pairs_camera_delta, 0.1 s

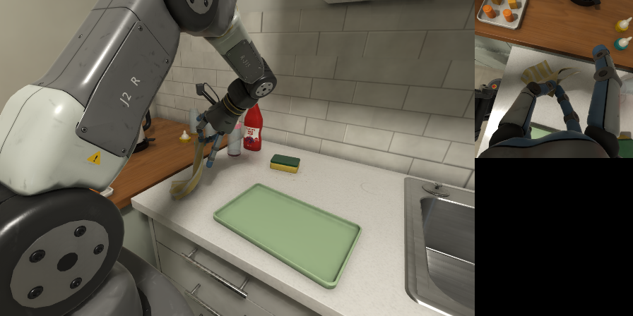R -93 -52 634, -60 53 60, 77 15 62, 0, tips 0 -4 123, 75 0 122, 0 7 125, -83 0 119. Camera 384, 2 -90 -43

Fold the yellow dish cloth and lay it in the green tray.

position x=-28 y=-26 z=-22 rotation rx=+9.3 ry=-5.0 rz=-5.3 grip=+1 thumb thumb_x=+0 thumb_y=+18 thumb_z=-13 index index_x=+0 index_y=+0 index_z=+0 middle middle_x=+0 middle_y=-28 middle_z=-21 ring ring_x=-2 ring_y=+0 ring_z=-2
